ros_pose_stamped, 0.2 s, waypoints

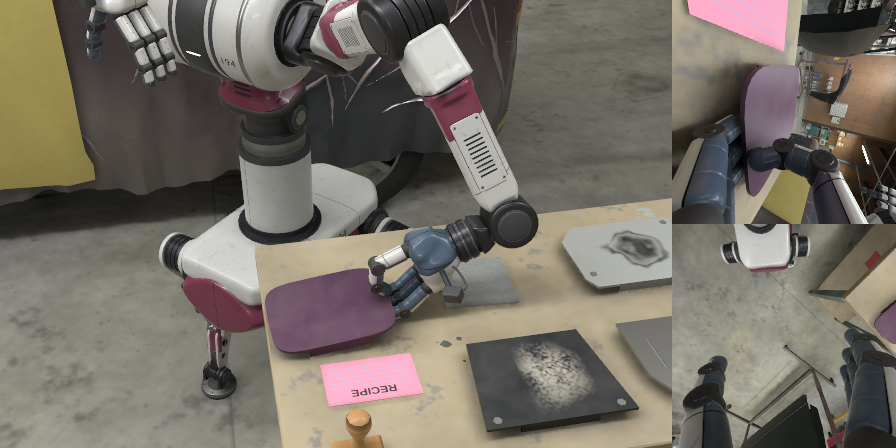R 454 79 295, 0 0 -100, 0 100 0, 126, tips 0 -75 145, 23 74 147, 0 74 147, -23 74 147. L 462 525 46, 66 -63 -41, 30 -28 91, 0, tips 0 -19 108, 23 -28 149, 0 -28 149, -23 -28 149. Camera 1199 1019 800, -66 -48 -58, -58 82 -2
right_pose: {position: {x: 0.4537, y: 0.0786, z: 0.2947}, orientation: {x: 0.000, y: 1.000, z: 0.000, w: 0.000}}
right_gripper: {position: 0.1261}
right_thumb: {thumb_x: 0.0000, thumb_y: -0.0753, thumb_z: 0.1451}
right_index: {index_x: 0.0230, index_y: 0.0736, index_z: 0.1467}
right_middle: {middle_x: 0.0000, middle_y: 0.0736, middle_z: 0.1467}
right_ring: {ring_x: -0.0230, ring_y: 0.0736, ring_z: 0.1467}
left_pose: {position: {x: 0.4623, y: 0.5251, z: 0.0464}, orientation: {x: 0.771, y: 0.332, z: 0.214, w: 0.500}}
left_gripper: {position: 0.0000}
left_thumb: {thumb_x: 0.0000, thumb_y: -0.0195, thumb_z: 0.1081}
left_index: {index_x: 0.0230, index_y: -0.0282, index_z: 0.1486}
left_middle: {middle_x: 0.0000, middle_y: -0.0279, middle_z: 0.1488}
left_ring: {ring_x: -0.0230, ring_y: -0.0281, ring_z: 0.1487}

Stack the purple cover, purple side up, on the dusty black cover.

right_pose: {position: {x: 0.4536, y: 0.0782, z: 0.2944}, orientation: {x: 0.001, y: 1.000, z: 0.000, w: 0.000}}
left_pose: {position: {x: 0.4617, y: 0.5251, z: 0.0490}, orientation: {x: 0.769, y: 0.331, z: 0.215, w: 0.503}}
left_thumb: {thumb_x: 0.0000, thumb_y: -0.0210, thumb_z: 0.1054}
left_index: {index_x: 0.0230, index_y: -0.0213, index_z: 0.1474}
left_middle: {middle_x: 0.0000, middle_y: -0.0193, middle_z: 0.1472}
left_ring: {ring_x: -0.0230, ring_y: -0.0211, ring_z: 0.1475}
